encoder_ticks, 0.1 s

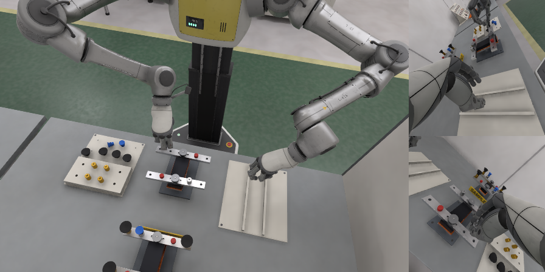R joints 84 43 -119 132 17 -71 123, 498 -53 145, 0 0 -100, 98 21 0, 9, tips 17 38 134, 26 64 135, 7 63 134, -11 47 60. L joints 36 74 -54 117 87 -43 -26, 540 296 133, 0 0 -100, -37 93 0, 40, tips 14 -23 134, 26 -79 135, 7 -79 135, -11 -43 71. Torso joints 881. Base. Camera 968 138 860, -59 -8 -80, -20 98 5
3007,2533,689,3550,2243,1244,3443,9,17,38,134,26,64,135,7,63,134,-11,47,60,2456,2889,1437,3379,3043,1554,1747,40,14,-23,134,26,-79,135,7,-79,135,-11,-43,71,881,0,0,2048

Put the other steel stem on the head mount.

2989,2514,690,3537,2232,1236,3448,0,15,52,129,24,54,132,6,57,132,-11,46,60,2456,2889,1437,3380,3042,1553,1748,40,14,-23,134,26,-79,135,7,-79,135,-11,-43,71,881,0,0,2048
